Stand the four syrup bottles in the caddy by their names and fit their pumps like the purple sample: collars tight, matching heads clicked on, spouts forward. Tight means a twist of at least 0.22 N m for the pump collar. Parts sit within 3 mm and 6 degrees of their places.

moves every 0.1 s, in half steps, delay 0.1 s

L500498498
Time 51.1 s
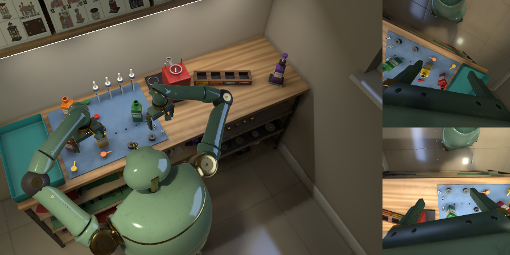C557 R476836483500600501423500436110e545801490 L402822443500600500423500436110e375778377

R500492498 L500492498
R503478497e503476495 L502478498e512468492
R503462497e506456489 L503462497e519446488
R503450495502500502500e505446487 L505448495502500500500e521442488
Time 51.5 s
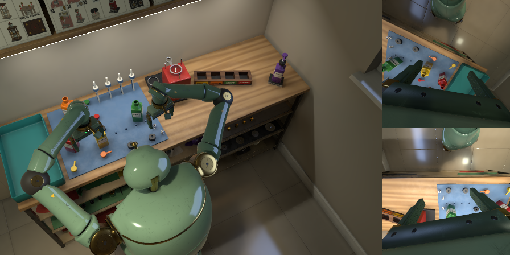C557 R476830483500600501423500436110e545796489 L402816443500600500423500436110e377771376

R501448496e503450488 L503448497e518450492
R500454502e500452490 L498456500e513458497
R499460504e500454492 L498460502e511462498
R500464500e500456492 L500464502e510464500
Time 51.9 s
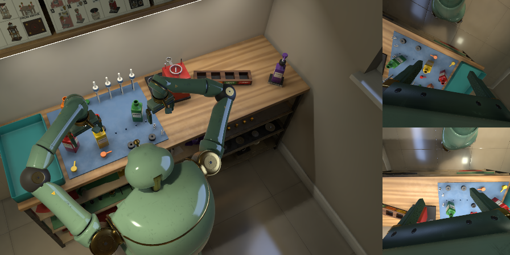C557 R476820483499600501423500436110e546785487 L402806443500600500423500436110e380761375

R500476498500500498500e499462494 L500476500500500500500e506470501
R498492500e498480498 L498492500
R498500502 L498502502
hold
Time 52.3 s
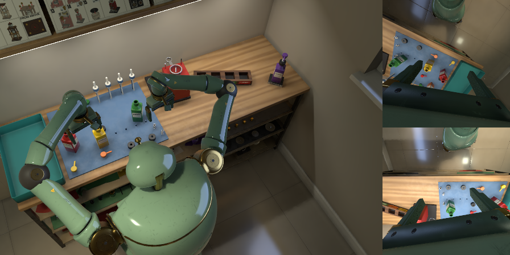C557 R476819483501600501423501436110e546780486 L402805444500600500423500436110e381758375

hold
hold
hold
B502498496
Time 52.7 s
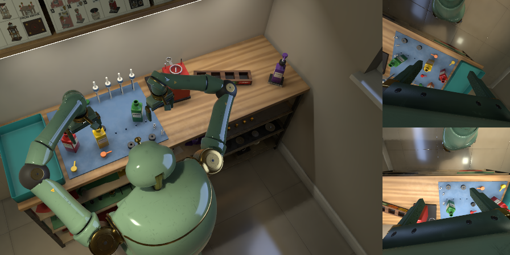C557 R476818483500600501423501436110e546780486 L402804444500600500423500436110e381758375

B504495490
B506493484
B509490478
B511487473
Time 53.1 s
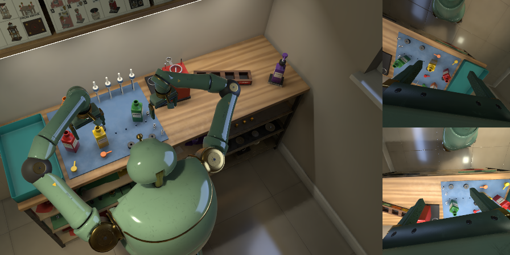C557 R484818488500600501419501441110e552780487 L408804453500600501419500441110e382758384

B513485468
B515482463
B517480457
B519478453
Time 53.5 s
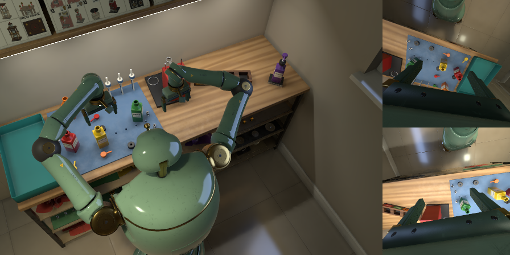C557 R501818499501600501413501451110e568780489 L421804473500600500413500451110e387758406

B521475449
B522474446
B523473442
B523471441
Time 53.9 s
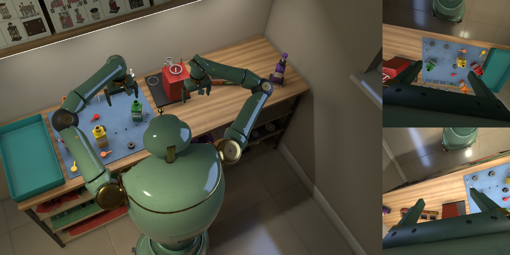C557 R524818509501600501406501465110e591780489 L441804495500600500406500465110e399758437

B524470439
B524470437
B525469436
B525469437
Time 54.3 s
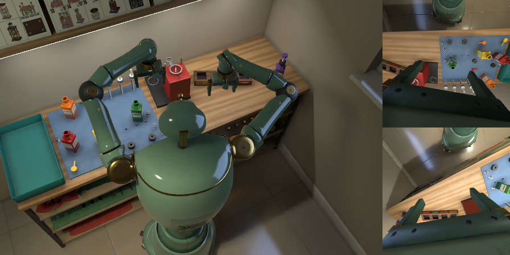C557 R555818516501600501401501483110e617780483 L471804519500600500401500483110e419758469

B525470437
B524470438
B524470439
B523472442
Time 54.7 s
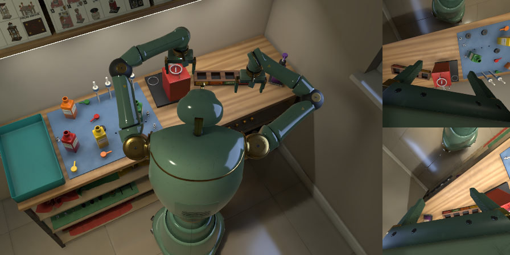C557 R587818517501600501400501503110e642780473 L506804536500600500400500503110e445758498

B522474445
B521475449
R497498497500500500500 B519477451
B517479455
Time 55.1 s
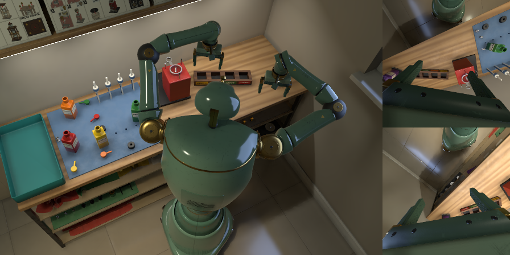C557 R614818513501600500402501519110e661780461 L537804545500600500402500519110e470758517

B516481460
R498498498 B514484466
B512486471
B510489476
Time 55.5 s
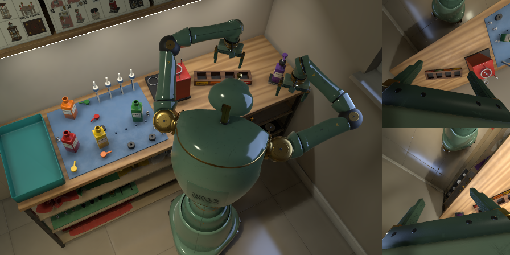C557 R632818508501600500404501530110e672780451 L558804548500600500404500530110e489758528

B508492482
B505494488
B502497494
hold
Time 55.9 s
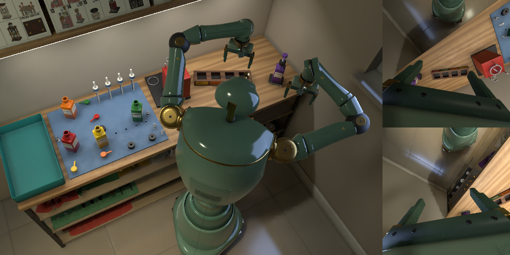C557 R638818505501600500406501533110e676780447 L566804549500600500406500533110e496758531

hold
hold
hold
hold
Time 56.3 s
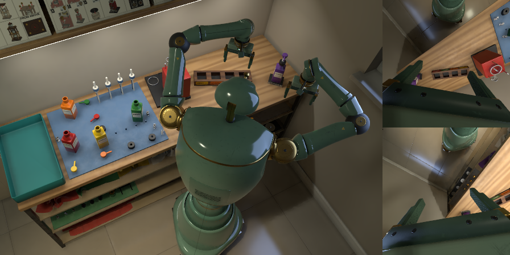C557 R638818505501600500406501533110e676780447 L566804549500600500406500533110e496758531

hold
L494500499
L473506500500504500500
L447512501500506500496
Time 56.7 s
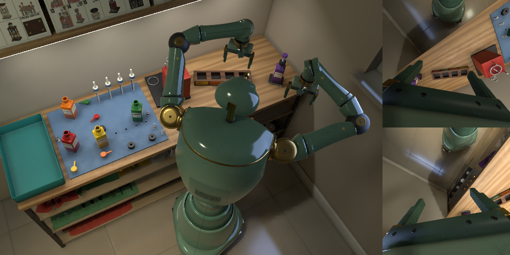C557 R638818505501600500406501533110e676780447 L562805549500600500406500535110e493758532

L416520500500510500500
L394526499500514500497
L383530501500518500500
L381530501500520502496
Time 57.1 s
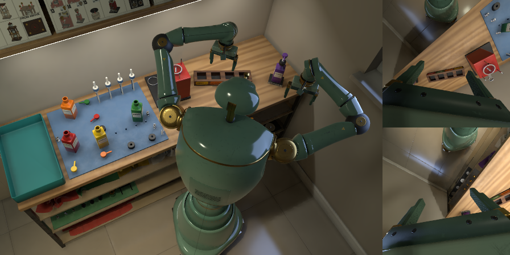C557 R638818505501600500406501533110e676780447 L538811549501600501411501546099e471763532

L379530500498520502500
L379530500500520502496
L377532500500522502500
L377532500500524502496
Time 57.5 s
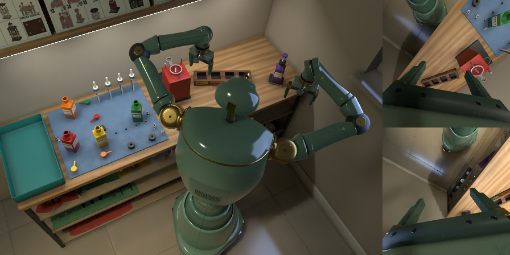C557 R638818505501600500406501533110e676780447 L512819549501600501420501560091e447775526

L378532498499524504500
L378532496499524504496
L378532494500526502500
L379532490500526502497
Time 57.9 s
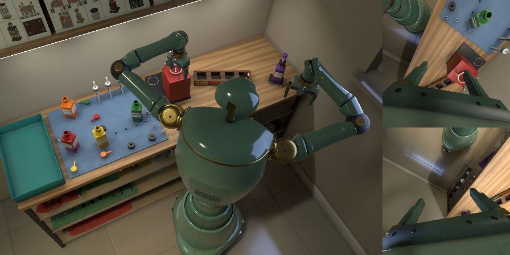C557 R638818505501600500406501533110e676780447 L485826548501600500433501574084e428790513

L379532484499526504500
L380532480499526504500
L380534476500528502500
L381534472500528502500e468554411
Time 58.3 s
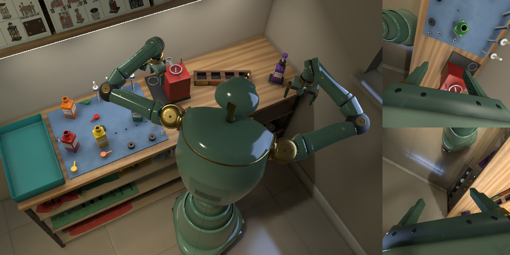C557 R638818505501600500406501533110e676780447 L462833544501600500447500585084e417806494

L384534469500528502500e476536405
L383532464500528502500e484524406
L384532458499526504500e491520410
L383534454499526504500e496514413
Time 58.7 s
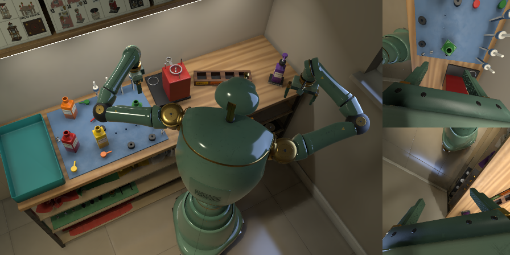C557 R638818505501600500406501533110e676780447 L436840536501600500466500594084e413813473

L386532451500526502500e502514416
L389532447500526502500e506510426
L392532444500526502500e509508430
L392532440500526502500e510500435
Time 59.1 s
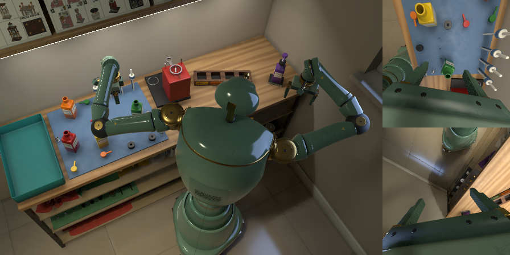C557 R638818505501600500406501533110e676780447 L409849522501600499488501599084e414816456

L393532438500524502500e512504443
L393530436502524502500e515528460
L394530434502522502500e514536474
L396532434500522502500e511532486
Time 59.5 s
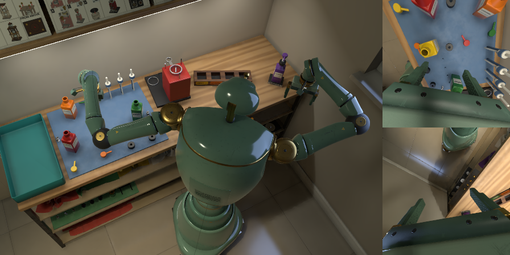C557 R638818505501600500406501533110e676780447 L389855510501600500504500600084e417820447

L396532434500520502500e508532500
L395532436500518502500e504524509
L399530439500518502500e501522523
L406526443499516504500e498524538
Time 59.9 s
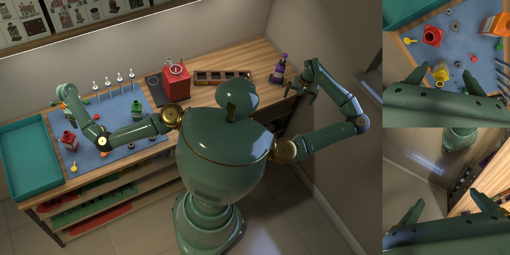C557 R638818505501600500406501533110e676780447 L366862496501600500519500598084e418826449

L426522453499510504500
L450516467500506502500
L475506484500504502500
L491500496
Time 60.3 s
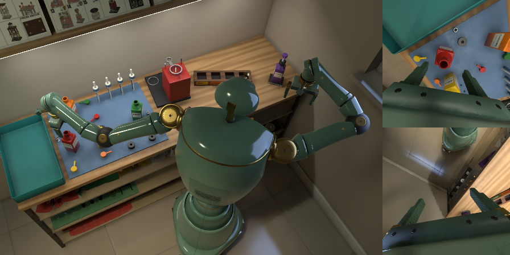C557 R638818505501600500406501533110e676780447 L355865488501600500525500597084e417827455

hold
hold
hold
L501520496
L502542492498498502500
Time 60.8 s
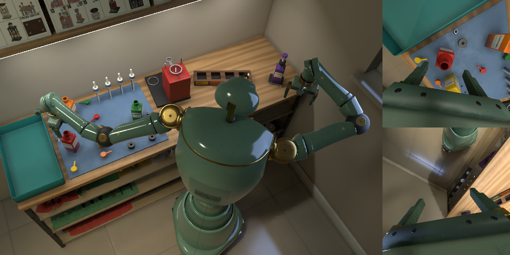C557 R638818505501600500406501533110e676780447 L355866488500600500525500597084e417828455

L499556494
L499560496
L500562498e513532507
L500558500500500500488e512528509
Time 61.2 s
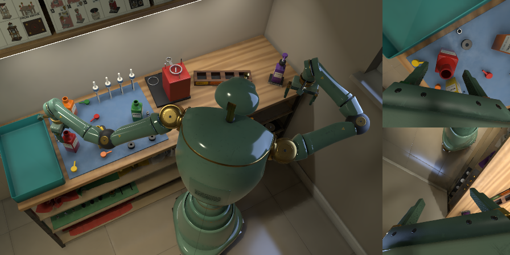C557 R638818505501600500406501533110e676780447 L355881487500600499524501597084e419834456

L500548500e509518506
L500536498e507514504
L500518498
L500504500
